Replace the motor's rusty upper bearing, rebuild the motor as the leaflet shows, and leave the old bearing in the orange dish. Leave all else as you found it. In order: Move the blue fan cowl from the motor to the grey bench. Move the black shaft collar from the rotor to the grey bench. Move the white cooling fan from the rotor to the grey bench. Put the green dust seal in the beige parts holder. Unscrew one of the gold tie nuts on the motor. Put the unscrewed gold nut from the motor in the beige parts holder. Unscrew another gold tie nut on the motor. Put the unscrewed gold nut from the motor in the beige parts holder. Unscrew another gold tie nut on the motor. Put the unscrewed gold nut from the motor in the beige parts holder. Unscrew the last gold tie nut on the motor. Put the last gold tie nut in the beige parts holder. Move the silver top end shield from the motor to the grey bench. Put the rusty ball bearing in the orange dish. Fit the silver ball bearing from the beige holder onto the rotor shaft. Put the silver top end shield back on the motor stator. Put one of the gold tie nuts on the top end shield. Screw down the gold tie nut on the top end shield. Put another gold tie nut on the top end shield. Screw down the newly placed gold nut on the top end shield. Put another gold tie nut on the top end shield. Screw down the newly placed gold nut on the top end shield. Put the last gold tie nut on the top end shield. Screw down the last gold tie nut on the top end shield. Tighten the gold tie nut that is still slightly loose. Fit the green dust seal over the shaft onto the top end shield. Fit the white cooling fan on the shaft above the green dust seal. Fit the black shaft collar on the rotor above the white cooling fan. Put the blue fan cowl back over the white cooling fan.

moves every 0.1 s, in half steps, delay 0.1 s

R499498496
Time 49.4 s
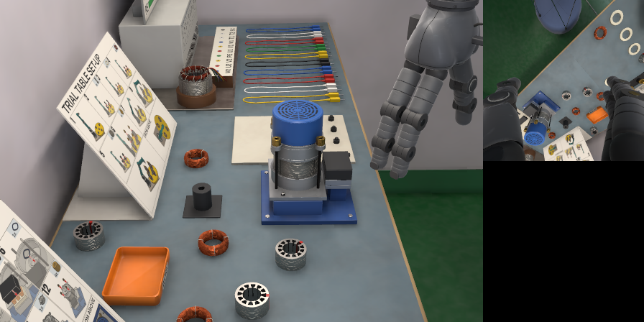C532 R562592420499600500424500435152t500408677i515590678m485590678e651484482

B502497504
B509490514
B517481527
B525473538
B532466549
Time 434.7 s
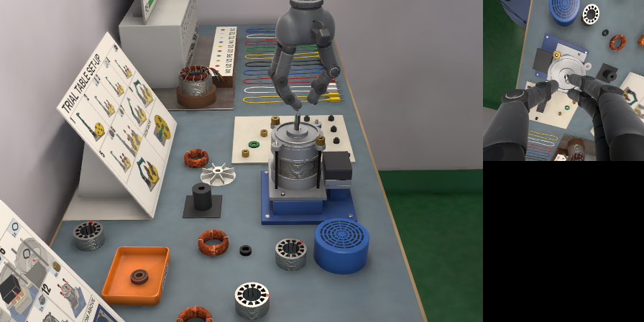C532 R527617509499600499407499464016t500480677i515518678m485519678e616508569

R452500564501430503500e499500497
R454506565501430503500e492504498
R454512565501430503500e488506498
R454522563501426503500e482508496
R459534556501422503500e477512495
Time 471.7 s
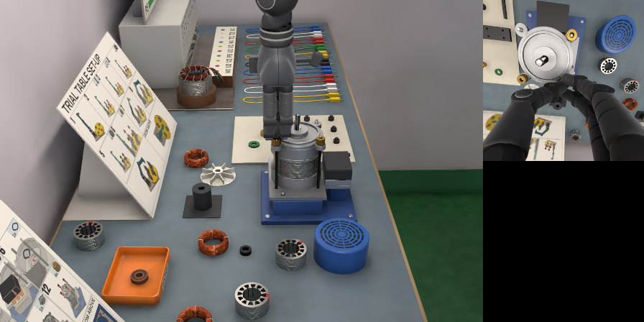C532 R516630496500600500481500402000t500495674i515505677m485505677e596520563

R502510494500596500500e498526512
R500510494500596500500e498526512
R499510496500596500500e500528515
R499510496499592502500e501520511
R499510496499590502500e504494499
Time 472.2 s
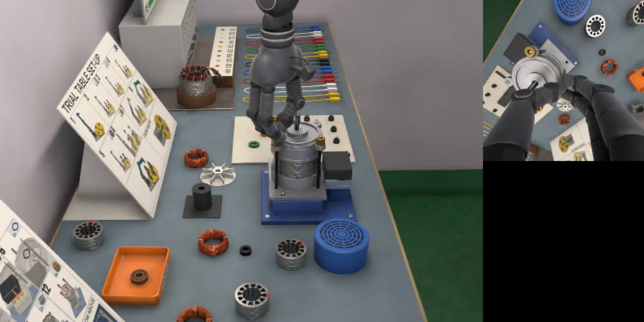C532 R517630495500600500411500454000t500494675i515505677m485505677e596523565

R497510495499590502500e504492499
R497510495500592500500e500512506
R497510497500588500500e499522510
R499510497499556502500
R499510497501522503500
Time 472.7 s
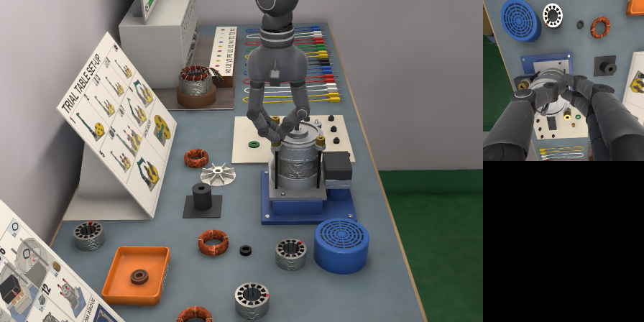C532 R517630495501600500405501532000t500493675i515505677m485505677e596522565

hold
hold
R498498499500494500500e506494502
R498490499500484500500e511472493
R501488498499456502500t500507497m500494498e516460490
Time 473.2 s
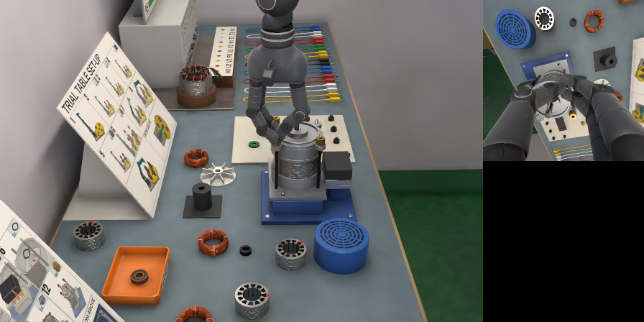C532 R516630495501600500405501532000t500493676i515505677m485505677e596519563

R503490499499428502500t500508497e513470494
R503492499499414502500e506480494
R503496499500408500500t500503499i500498499m500498499e504486495
R502498501500404500500t500499500i500501500m500501500
R501498498500406500500e502488494
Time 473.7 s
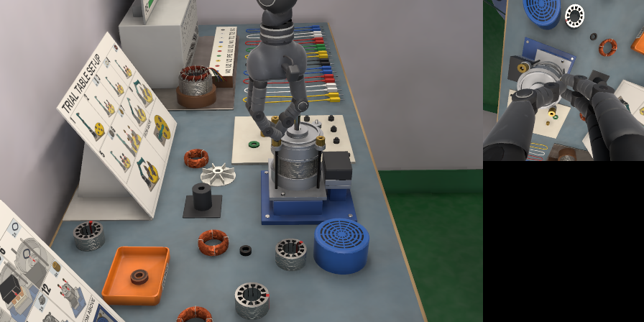C532 R516629495500600500409500459000t500494676i515506677m485505678e598513561

R501498498500406500500
R501496498500404500500t500501500i500499500m500499500e502484492
R499496497499406502500
R499498497500408500500
R501498498500410500500
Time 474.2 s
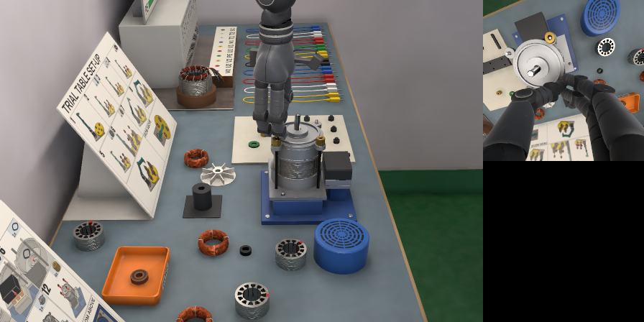C532 R516629496500600500476500403000t500494676i515506678m485506678e598508558

R499498497500412500500t500500501
R501498496500408500500t500500501
R499498496500404500500i500500499m500500499e501486492
R499496496500404500500t500499500i500501500m500500499
R499496496500406500500m500500499e501484490
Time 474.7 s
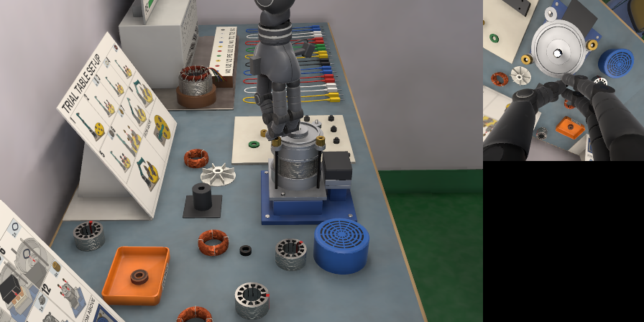C532 R515629496500600500561500420000t500494677i515507678m485506678e598504555

R501498496500404500500t500499500i500499500m500499500
R501498496499404502500t500500499e502480486
R501498496499406502500t500501500
R502496494500404500500
R501496496500404500500e501482484
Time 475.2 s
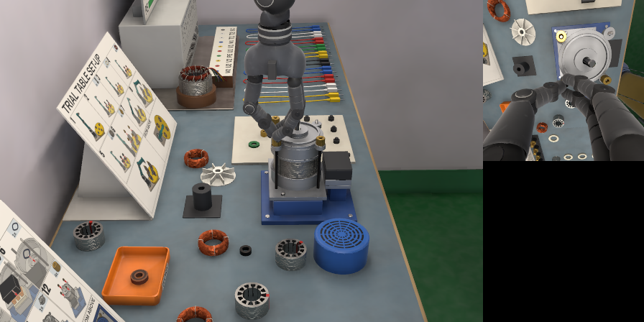C532 R516629495500600500600500500000t500493676i515507678m485506678e599498551

R501498496498406499500t500499500
R503498497500406500500e501480484
R501496496499404502500
R504496495500404500500t500501500e501480484
R503498497500406500500t500501500
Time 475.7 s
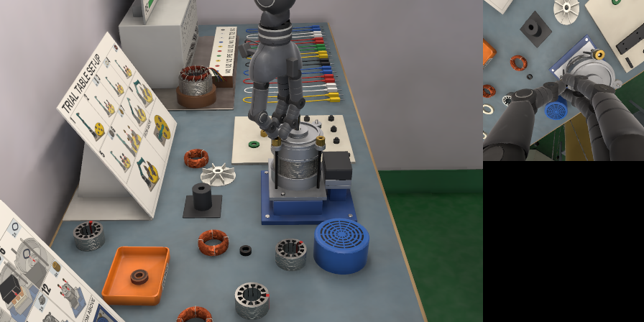C532 R516629495500600500561500580000t500493676i515507678m485506678e599492546

R501496496498406499500e501480484
R503498497498406499500
R503498497500404500500
R504498499500404500500e502480480
R503498497499408502500
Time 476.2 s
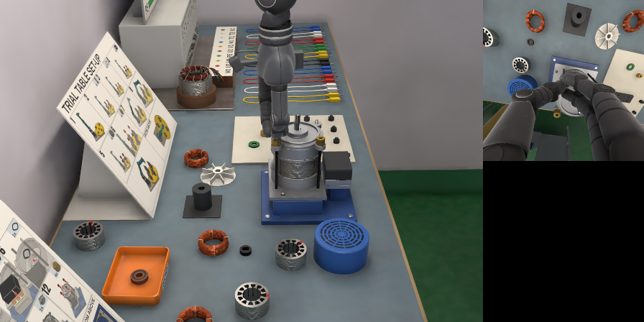C532 R516629495500600500474500597000t500493676i515507678m485506678e600485540

R503504497499436502500
R503510499500476500500e492518512
R501512498500506500500e488538530
R498512499500524500500i500499499m500499499e490538530
R498512499500550500500t500502499i500497499m500497499e490532524
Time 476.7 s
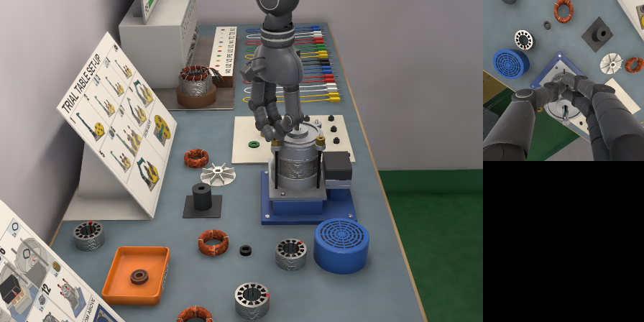C532 R516630494500600500444500583000t500494676i515507678m485506678e600488543

R499512497502578501500t500504498i500496498m500496498e489532522
R498512499503594499500i500495498m500495498e490534524
R498510499503596499500t500505498i500495498m500495498e490534524
R497510501502598501500i500495498m500495498e491532522
R499510502502598501500e493530521
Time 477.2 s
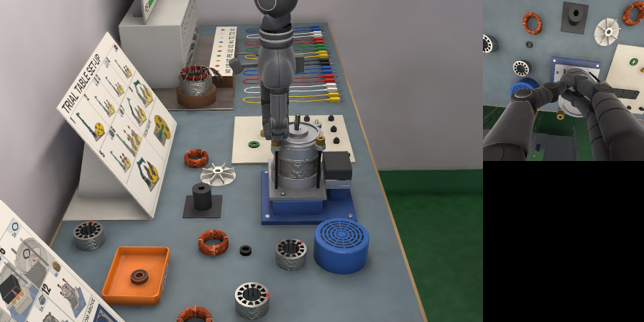C532 R516630494500600500518500598000t500494674i515506677m485505677e598495548

R501510503502598501500t500505499e492530518
R500510500503596499500e492530518
R501510503503598499500e490532518
R501510503503598499500e492532518
R501510503503596499500t500504499e492530518
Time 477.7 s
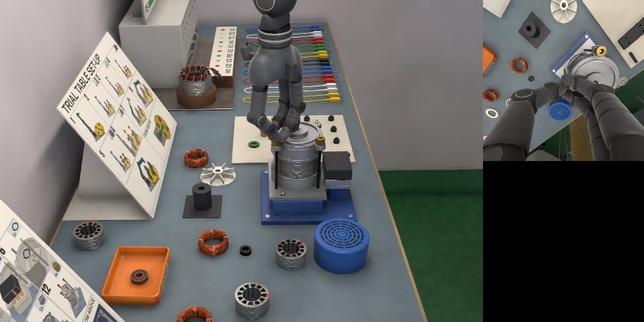C532 R515630495500600500589500546000t500495675i515506677m485505677e598501553

R501510503503596499500i500496499e492530518
R503510503501596498500m500496498e494530517
R504510501501598498500t500503499e494530517
R504510501503598499500e493530517
R504510499503598499500e493530517
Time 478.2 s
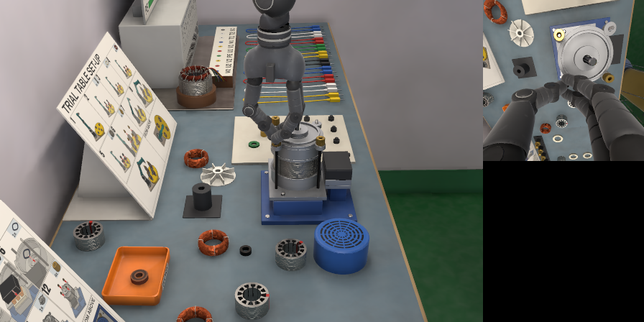C532 R515630495500600499591500458000t500495674i515505678m485506677e598507557

R504510499501596498500e495530515
R505510497501596498500t500503499e495530515
R506510496501596498500e493530515
R506508496500596500500t500504499i500497498m500495498e496530518
R506508496500596500500i500497498e497530516
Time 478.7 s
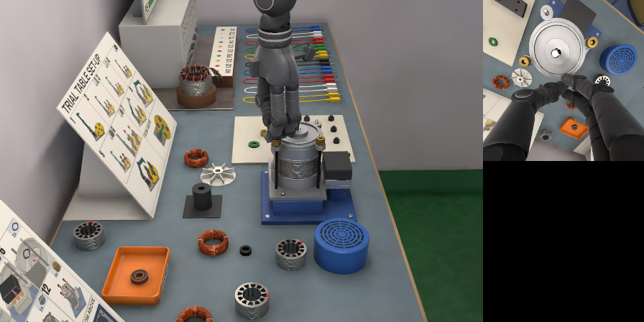C532 R516630496500600500523500403000t500495674i515504677m485506677e597512560

R504508495500598500500e496530513
R502508494500598500500e496530513
R501508492498598499500e496528513
R500510494498598499500e496528513
R500510494500598500500e496530513
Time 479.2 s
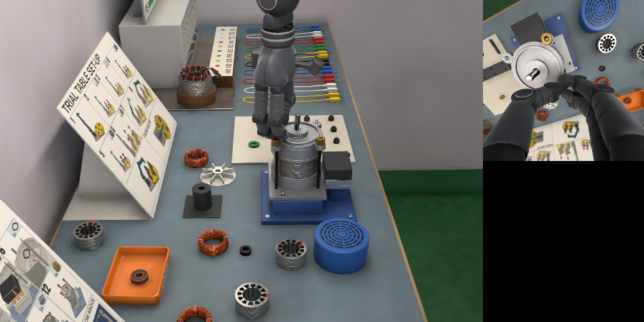C532 R517630496500600500437500422000t500495674i515504677m485506677e597517563

R500510494500598500500e496530513
R499510496500598500500e496528511
R499510496500598500500t500506499m500493498e496528511
R497510495499598502500e498528512
R497510495499590502500e498526512
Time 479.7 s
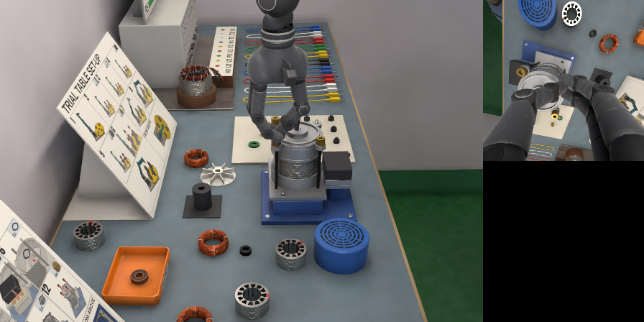C532 R517630495500600500400500502000t500495675i515504677m485505678e596521564

R497510495499556502500
R497510497500522500500
hold
hold
Ri500497499
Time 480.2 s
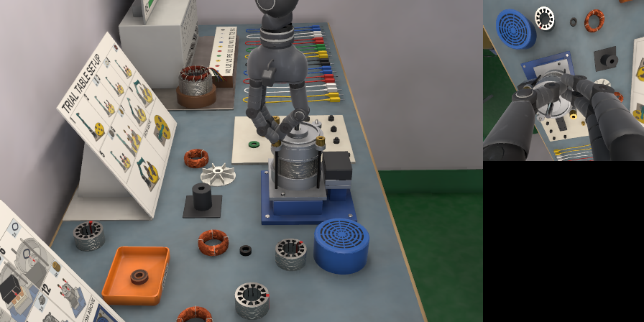C532 R517630495501600500406501535000t500495675i515504677m485505678e595523564

Rt500501500i500501500m500498499e503500503
Rt500492501i500509501m500507500e504492499
Rt500486501i500514501m500513500
Rt500484502
Rt500483504i500510502
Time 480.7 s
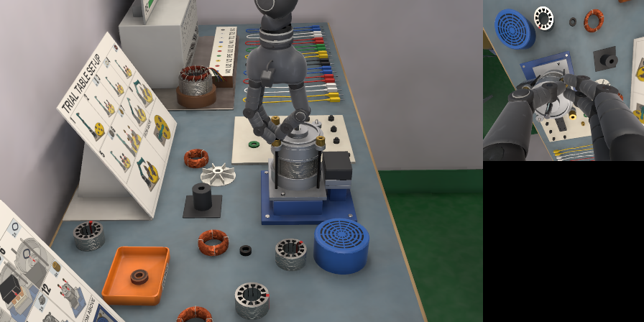C532 R516631495501600500407501535002t500490673i515515677m485515678e596521564

Rt500483505i500504501
Rt500483506
Rt500489503
R503492499t500502500
R503482499t500506499
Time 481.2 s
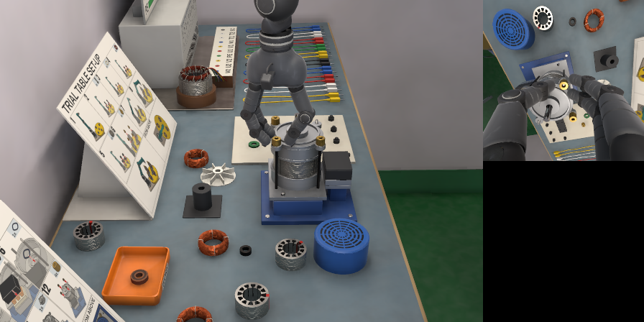C532 R516631495500600500407500536023t500473678i515518678m485518678e596521564

R501470496t500507499
R499460502500494500500
R498460531500470500500e527480509
R497468562501446503500e541482517
R496482578499432502500e543492522
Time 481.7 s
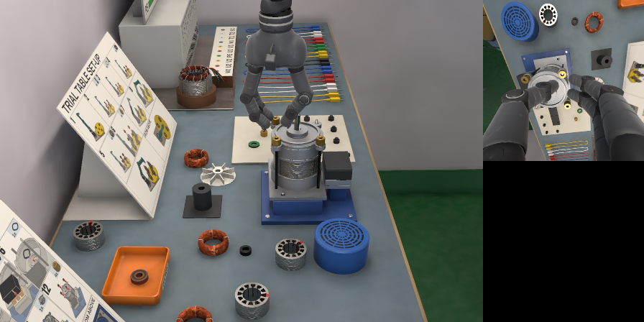C532 R516623502499600500401499514016t500480677i515518678m485518678e602516566

R497494581500430500500e539500523
R495500580502428501500e533502521
R496506577502428501500e529506520
R497512575502426501500e528506517
R497516575499426502500e524508516
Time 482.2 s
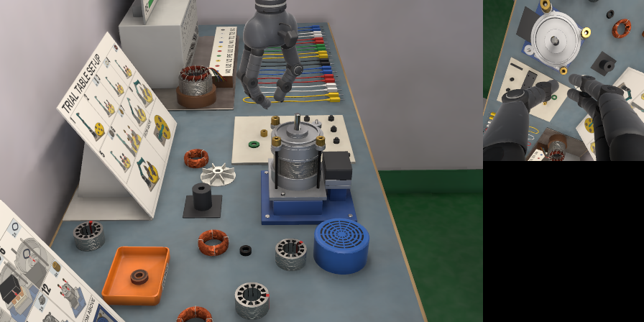C532 R515624525499600499415499447016t500480677i515518678m485518678e612516571

R496524570499426502500e518514516
R497534568501424503500e512516514
R496544566501422503500e507516511
R496552564500420500500e501518509
R499558563500420500500e495522509
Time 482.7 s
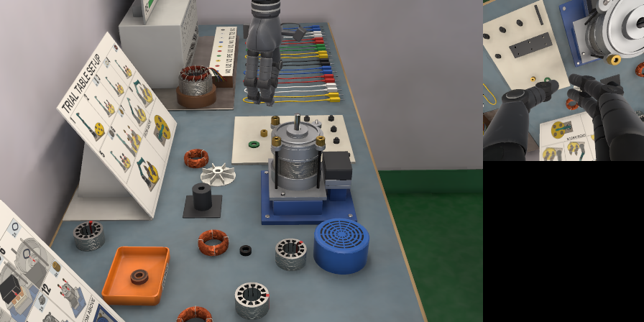C532 R514635545500600497473497404016t500480677i515519678m485518678e615519574

R497562562499420502500e493524508
R497566560499420502500e490524505
R498566558499420502500e485522501
R498564558501420503500e479520500
R499562556501424503500e479528501
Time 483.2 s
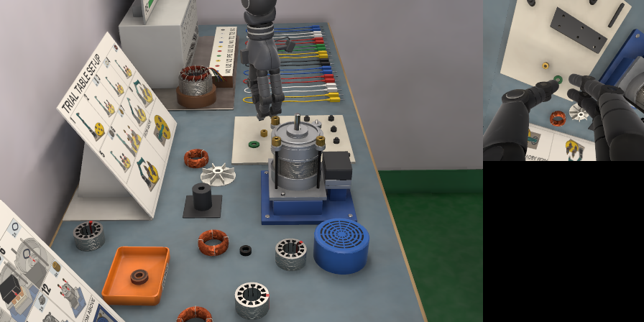C532 R513654563502600497548496413016t500480677i515519678m485518678e612524575

R498552546499436502500e486548512
R499538535500450500500e494552517
R501524521502468501500e496542513
R501512511502482501500e497530510
R501502503502492501500
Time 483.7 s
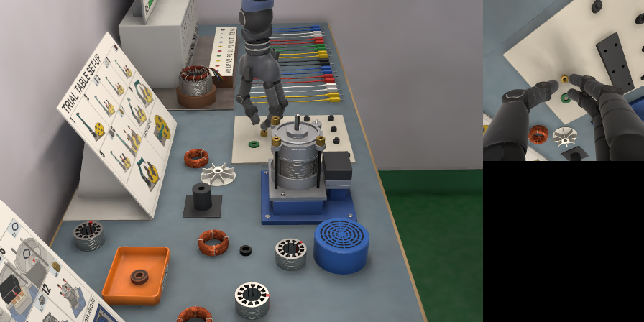C532 R513665573504600497580496440016t500480677i515519678m485518678e610534578

hold
hold
hold
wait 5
R502506494499500502500e500520506
R504514493e505532512
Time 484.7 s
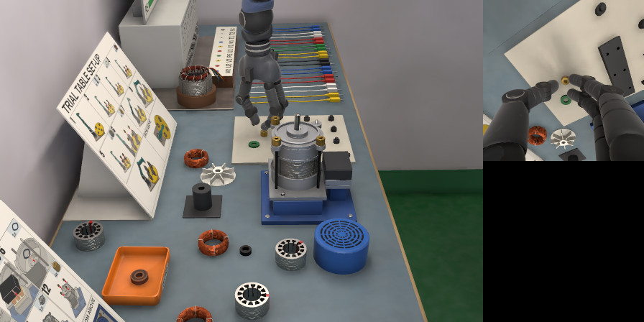C532 R512665573503600498580496440016t500480677i515519678m485518678e611535579

R506520496e501536511
R503520497e499536510
R501518496e496532507
R501510496e496526505
R501504496e497518503
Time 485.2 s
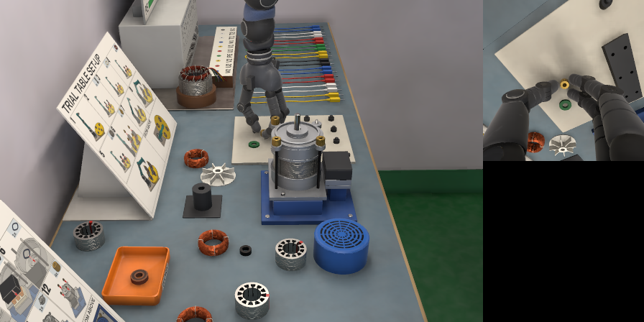C532 R513671572503600498580496440016t500480677i515519678m485518678e612542581

Re499516504
hold
hold
Rt500504500i500495500m500496500
Rt500505500m500495500
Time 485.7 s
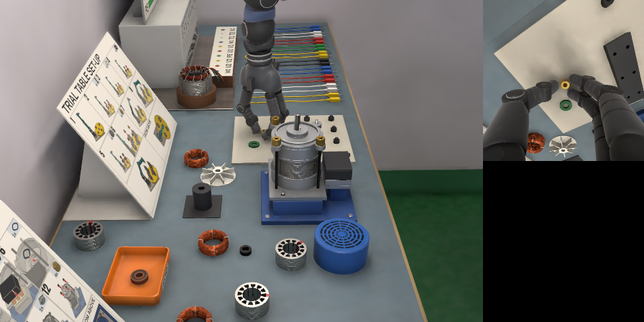C532 R513671572502600498580497440015t500481676i515518678m485518678e612543582

Ri500494500m500495500
Rt500505500i500494500m500495500
Rt500499500i500499499m500495500
Ri500500499m500495500
Rt500502500i500497499m500499500
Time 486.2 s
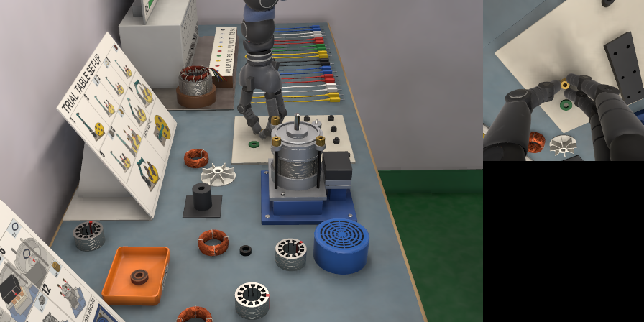C532 R513671572502600498580497440006t500484677i515514679m485510678e612543582

Rt500505499i500494499m500499499
R503500499t500507498i500492498m500498498
R503496497
R503488497
R503476499
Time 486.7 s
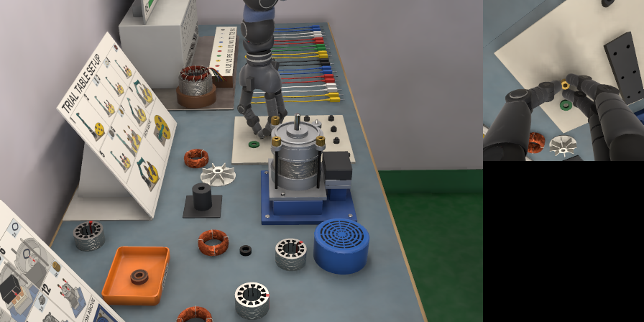C532 R513670572502600498580497440002t500486676i515513679m485508677e612543581

R503466497500498500500t500504499i500494498m500501501
R507456485500482500500
R514446471500460500500e505462491
R521440454500436500500t500503499i500495498e506450487
R526436439500414500500i500494498e509448486
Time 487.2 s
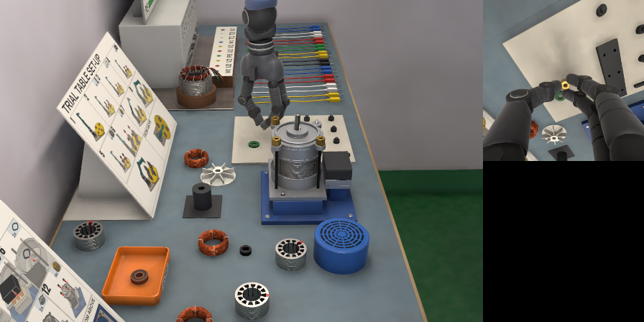C532 R515660568502600498591497459003t500486677i515514679m485509677e615534580

R530436434501404498500t500504498m500499499e507446483
R530436434499402497500i500493497e508446482
R530434432499400497500t500505498e511444480
R532436433499402497500i500492497e512444481
R530434432498402499500e515446480
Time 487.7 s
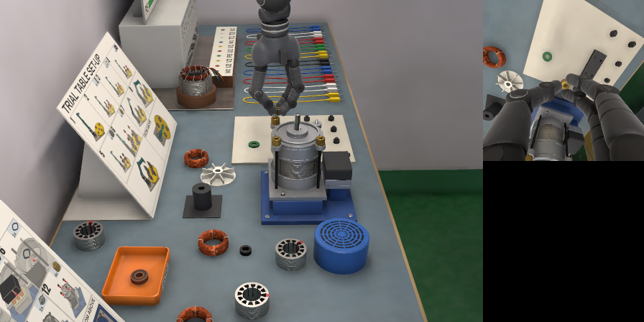C532 R523643550503600502588497548002t500486676i515513679m485508677e620517575

R530434432498400499500e517448480
R530436434499402497500e517450478
R528438433499402497500e517450478
R532448428499402497500e517456480
R533460424498404499500e514470488
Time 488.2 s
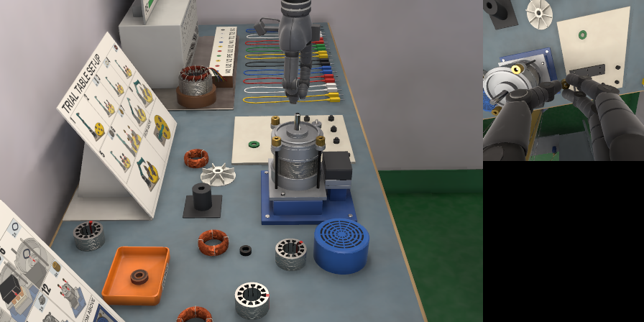C532 R531626532500600504511496599002t500486676i515513679m485508677e625502569

R534476427498412499500e508506507
R532492435499422497500e501516511
R522512450499442497500e494510504
R514522464498462499500
R507524479498482499500
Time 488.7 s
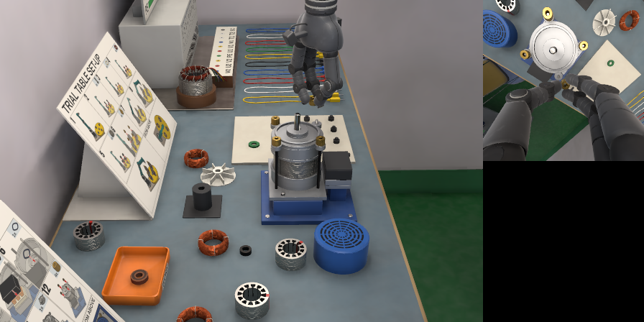C532 R538624516498600504443496582002t500486676i515513679m485508677e625502569

R502520492i500493497m500501500
Rt500504499i500494498m500501501
R503500499
hold
R501498496t500502499i500495498m500501500
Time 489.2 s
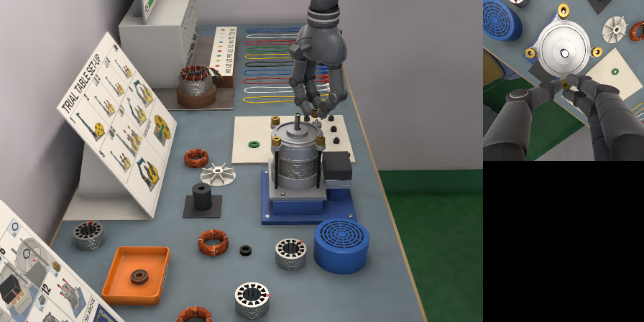C532 R539628515498600503439497579003t500486677i515514679m485509677e624503569

hold
hold
hold
hold
hold
